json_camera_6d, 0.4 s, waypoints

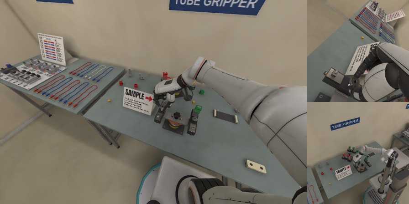R 54 19 614, 0 65 76, -92 -30 26, 12, tips 21 43 176, 22 89 178, 10 64 89, -14 60 80, -31 59 72. Base. Camera 643, 0 -65 -76
{"arm": {"position": [0.054, 0.019, 0.614], "rotation": [-0.393, 0.695, -0.602, -0.920, -0.297, 0.257], "gripper": 0.012, "thumb": [0.021, 0.043, 0.176], "index": [0.022, 0.089, 0.178], "middle": [0.010, 0.064, 0.089], "ring": [-0.014, 0.060, 0.080], "little": [-0.031, 0.059, 0.072]}, "base": [0.000, 0.000, 0.000]}

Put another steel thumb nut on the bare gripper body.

{"arm": {"position": [0.055, 0.021, 0.618], "rotation": [-0.393, 0.695, -0.602, -0.920, -0.297, 0.258], "gripper": 0.000, "thumb": [0.022, 0.056, 0.173], "index": [0.023, 0.077, 0.174], "middle": [0.010, 0.064, 0.089], "ring": [-0.014, 0.060, 0.080], "little": [-0.030, 0.059, 0.073]}, "base": [0.000, 0.000, 0.000]}
